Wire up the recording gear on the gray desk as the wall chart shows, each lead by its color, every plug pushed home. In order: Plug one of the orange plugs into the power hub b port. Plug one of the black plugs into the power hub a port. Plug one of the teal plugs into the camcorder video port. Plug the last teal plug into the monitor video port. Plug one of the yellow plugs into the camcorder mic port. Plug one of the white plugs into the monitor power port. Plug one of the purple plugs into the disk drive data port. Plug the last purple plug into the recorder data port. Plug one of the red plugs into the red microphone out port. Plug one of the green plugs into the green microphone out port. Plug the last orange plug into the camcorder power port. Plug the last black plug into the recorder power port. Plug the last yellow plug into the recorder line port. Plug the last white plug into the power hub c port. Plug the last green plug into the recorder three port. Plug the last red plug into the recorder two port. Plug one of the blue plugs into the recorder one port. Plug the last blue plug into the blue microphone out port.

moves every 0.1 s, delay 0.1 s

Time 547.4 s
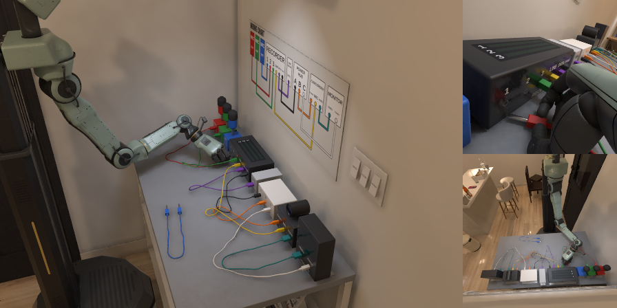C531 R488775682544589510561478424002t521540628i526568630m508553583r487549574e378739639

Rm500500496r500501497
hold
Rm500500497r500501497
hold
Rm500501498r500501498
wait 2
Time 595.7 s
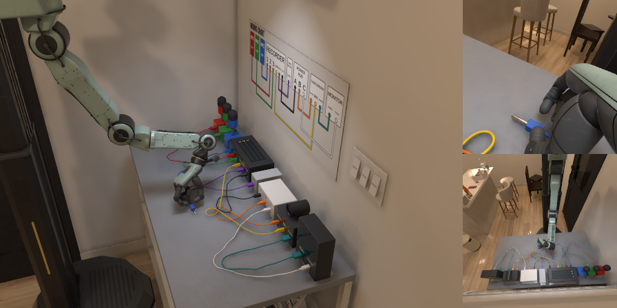C531 R457771593515592463412496453012t522534629i524579631m508552590r487549580e391698618

R500505500
R500505500
R500506500
R501505500
R500505500
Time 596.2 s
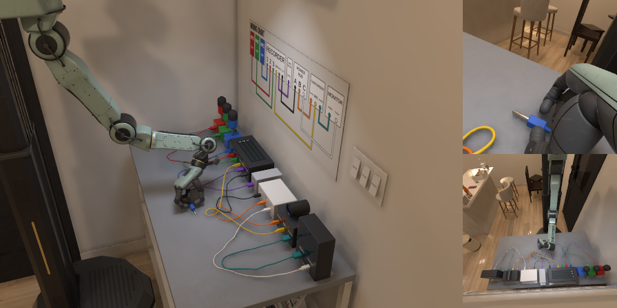C531 R457774593515592463412496453012t522534629i524579631m508552590r487549580e393697618

R500505500
R500504500
R500502500
R500501500
hold
hold
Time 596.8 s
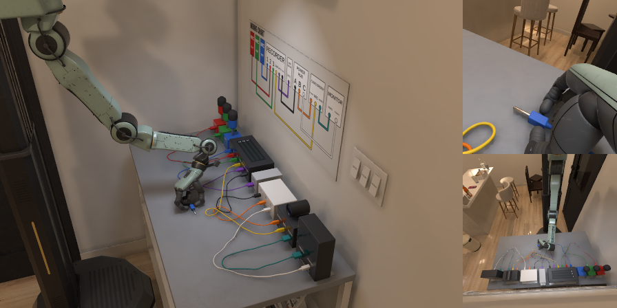C531 R457776593515592463412496453012t523534629i524579631m508552590r487549580e394696619

Rt500503500i500497500
Rt499505500i500495500
Ri500495500
Rt500503500i501495500
Rt500501500i501495500
Rt500501500i501495500
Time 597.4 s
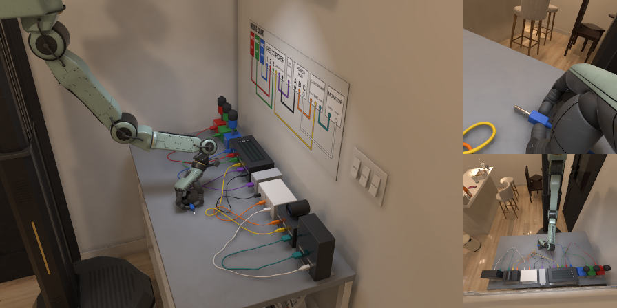C531 R457776593515592463412496453004t522539629i524573631m508552590r487549580e394696619

Rt500500498i500497498m500500499
R500501500t501507496i501492495m500500497r500500497
Rt502514493i503487492m500500496r500500496
Rm500500496
R500501500t502516493i502485492m500500496r500500497
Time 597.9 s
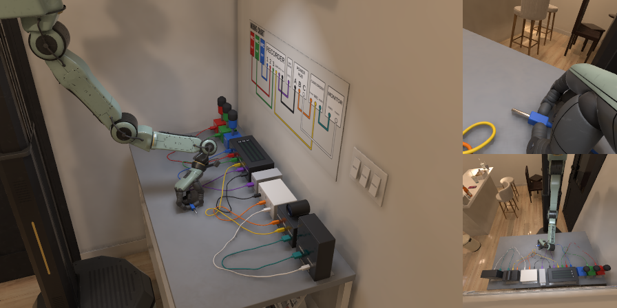C531 R457776593515592463412496453002t522540627i526569630m508552586r487549576e394696619

Rm500500496r500500497
Rt503513495i502486493m500500496r500500497
Rt503515493i503485492m500500496r500501497
R500502500m500500496r500501497
Ri503485491m500500496r500501497
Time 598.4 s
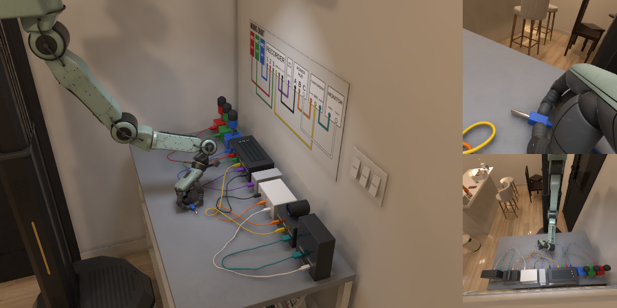C531 R457776593516592463412496453002t522540628i525569630m508552580r487549572e394696619

R500501500m500501497r500501497
hold
hold
Rt504515493i492487492m500501499r500501499
hold
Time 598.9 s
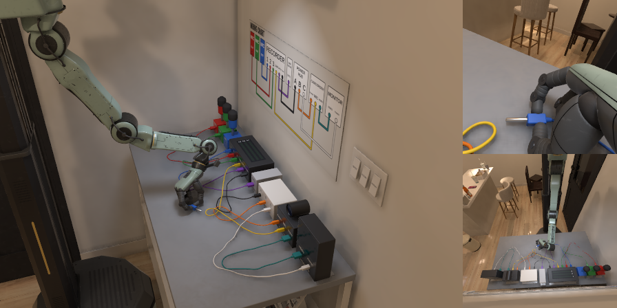C531 R457776593516592463412496453000t521541628i535567630m508553576r487550569e394696619

R499501500t505516492i492486491
hold
hold
hold
R499497501499499500500t505515493
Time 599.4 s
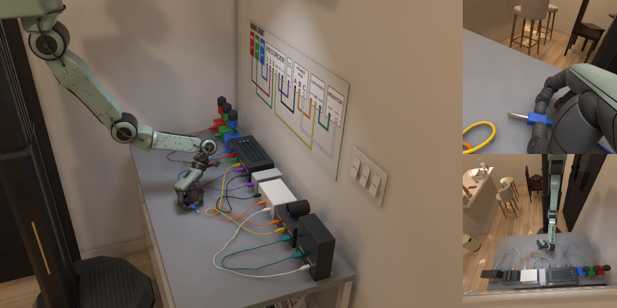C531 R457776593516592463412496453001t522541628i530568631m508554575r486551568e394696619

R500493502499497500500
R501487504500495500500
R500483507500492500500t505512495i497488493r500501499
R500484512500489500500t504509496i496491494
R500486516501487499500t505511496i498489494
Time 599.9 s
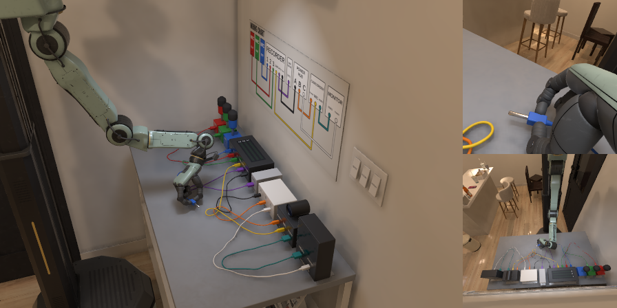C531 R457770596519591464417496444002t523541628i527569631m508554575r486552567e389699619

R500488518502486499500t504513494
R500489518502486499500t503515493i502488493
R500489518502486498500t503514493
R500489519502486498500t503511495i501490495
R500490519502486499500t502510496i501492496
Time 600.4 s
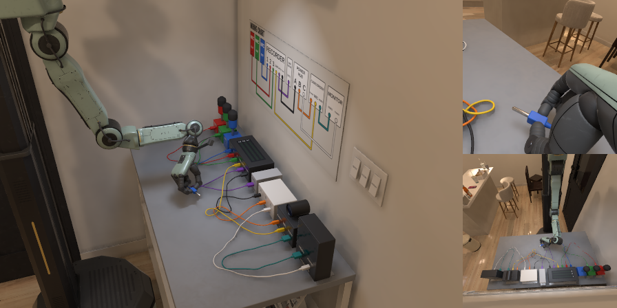C531 R458763606530592475435500424003t525540628i524569631m508554575r486552567e377703620

R501490519503486499500t501509496i501493496
R501492520503486499500t501507497i501494497
R501495521502486500500
R502497523502486500500t501507497
R503498524502486500500
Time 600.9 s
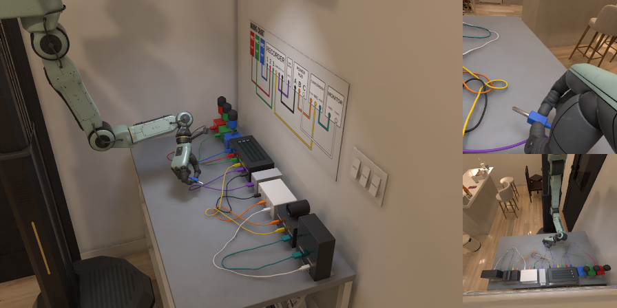C531 R459759618536593488458504410003t525540628i524569631m508554575r486552567e369706620

R503499524502486500500
R503498523502486500500
R502498523503486500500
R502499524503485500500
R502499523502486500500t500508496i501493496
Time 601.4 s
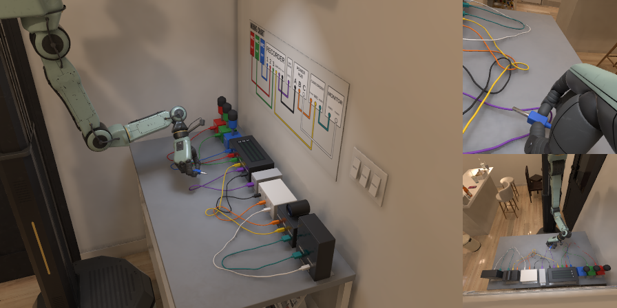C531 R460758632537593502484508402003t525540628i524569631m508554575r486552567e365706621

R502498523502486500500t500507497i501494497
R503498522503487500500
R502499519502489500500
R501499513501492500500
R501499508501495500500
